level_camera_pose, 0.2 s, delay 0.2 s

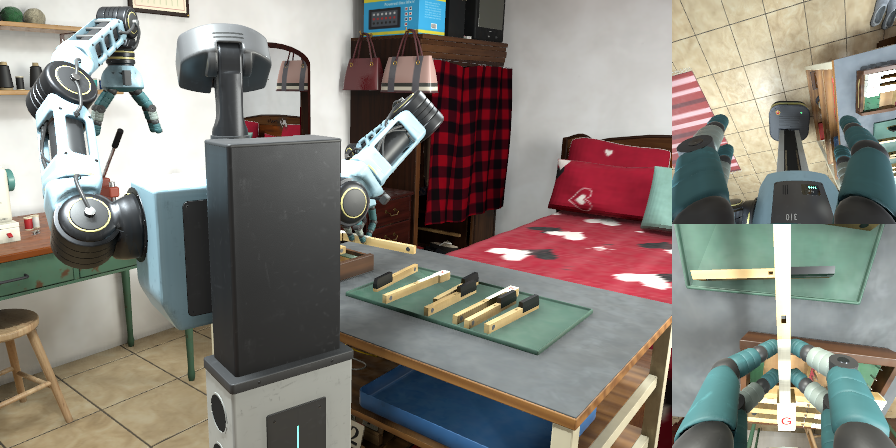R 67 399 1564, 0 100 0, -59 0 -80, 7, tips 18 -11 131, 19 12 131, -19 12 131, -19 -11 130. L -463 91 1314, 0 100 0, 83 0 56, 112, tips 19 66 131, 19 -66 131, -19 -66 131, -19 66 131. Base. Camera 520, 0 23 97, 100 0 0
R517600641500600500441500420007t500500500i500500500m500500500r500500500 L384523578500600500583500556112t500500500i500500500m500500500r500500500 B500500500

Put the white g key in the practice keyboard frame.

R508600641500600500472500404000t500511496i500480490m500481491r500518491
